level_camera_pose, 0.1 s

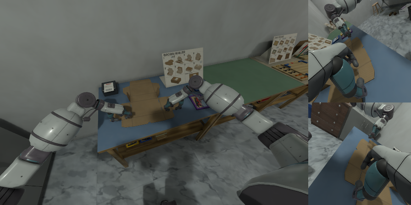R 133 603 465, -11 99 -2, -97 -11 -22, 24, tips 24 27 134, 25 89 135, 8 55 93. L -218 601 382, 12 99 4, -97 12 -22, 24, tips 24 -27 133, 25 -89 135, 9 -54 93. Base. Head -13 48. Camera 646, 0 75 66, 100 0 0
R533651366489599498403489478024t500500500i500500500m500500500 L446650346512599504403512478024t500500500i500500500m500500500 B500500500 E500500

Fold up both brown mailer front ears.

R534651365489599497403489478024 L445651344512599503403513478024i500500499
